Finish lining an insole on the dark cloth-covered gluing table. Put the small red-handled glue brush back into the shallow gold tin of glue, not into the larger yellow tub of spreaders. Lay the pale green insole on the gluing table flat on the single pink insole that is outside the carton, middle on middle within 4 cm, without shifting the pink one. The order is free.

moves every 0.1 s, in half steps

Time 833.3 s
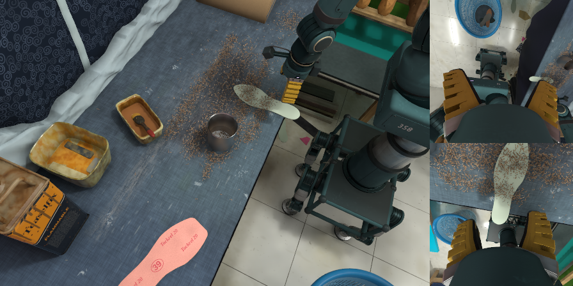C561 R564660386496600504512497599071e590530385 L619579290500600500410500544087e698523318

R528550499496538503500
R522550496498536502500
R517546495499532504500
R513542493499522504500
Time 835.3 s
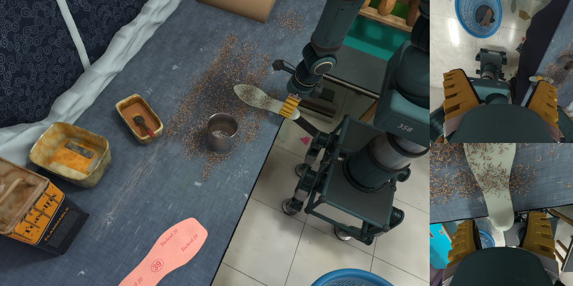C561 R570675385493600504543499590071e576542379 L619579290500600500410500544087e698523318

hold
hold
hold
hold
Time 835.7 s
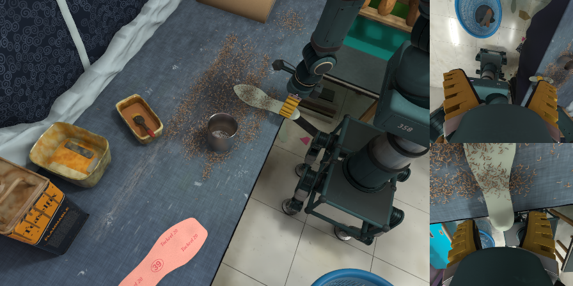C561 R570675385493600504543499590071e576542379 L619579290500600500410500544087e698523318

R515514491
R526528485
R524538485
R513538491498500500500
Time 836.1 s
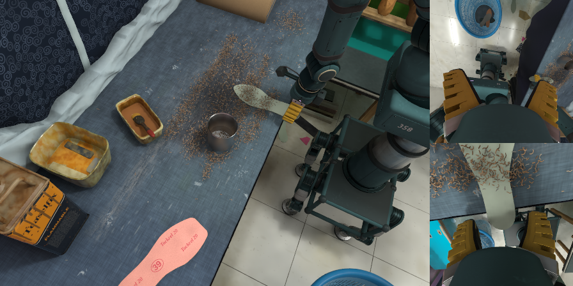C561 R574680382493600504543499590071e572547375 L619579290500600500410500544087e698523318

R507532497
R502520500
R502512500
hold
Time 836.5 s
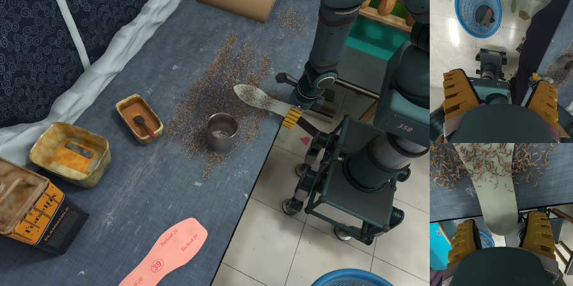C561 R575686382493600503543500590071e568553375 L619579290500600500410500544087e698523318

hold
R500500500500500500467
hold
R500500500
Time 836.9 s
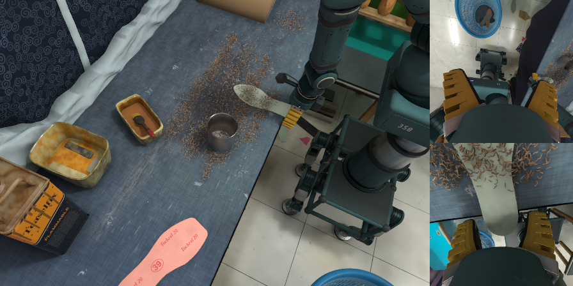C561 R575686382493600503543500590071e568553375 L619579290500600500410500544087e698523318

hold
hold
hold
R500500500
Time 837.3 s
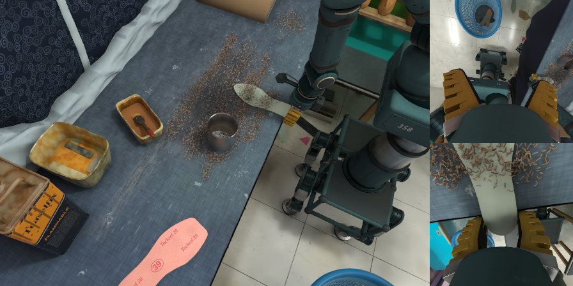C561 R575686382493600503543500590050e568553375 L619579290500600500410500544087e698523318

hold
R500498500
R500490500
R498480500
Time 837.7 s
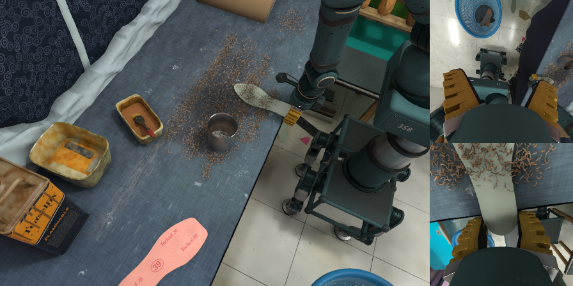C561 R575685382493600503543500590050e569552375 L619579290500600500410500544087e698523318

R494466503
R491456504
R487454507
R487460507
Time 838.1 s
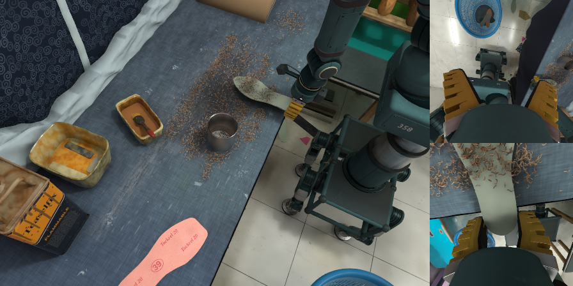C561 R573676383493600503543500590050e576543378 L619579290500600500410500544087e698523318

R493476503
hold
hold
hold
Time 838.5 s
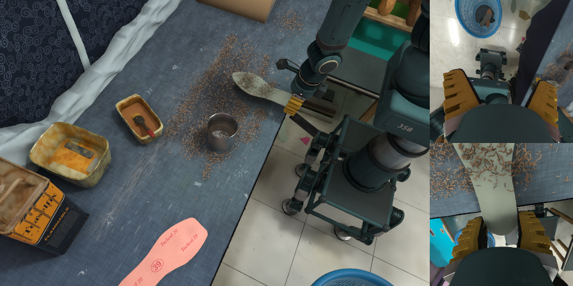C561 R572673383493600503543500590050e579540379 L619579290500600500410500544087e698523318

hold
hold
R488482492
R474462483500496500500
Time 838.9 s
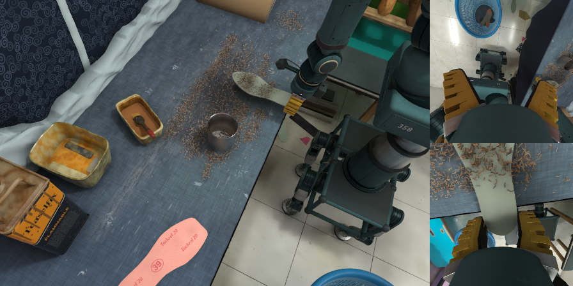C561 R571672383493600503543500590050e580539379 L619579290500600500410500544087e698523318

R459444469500484500500
R449436459500474500500
R439436445502468498500
R432444434502466498500
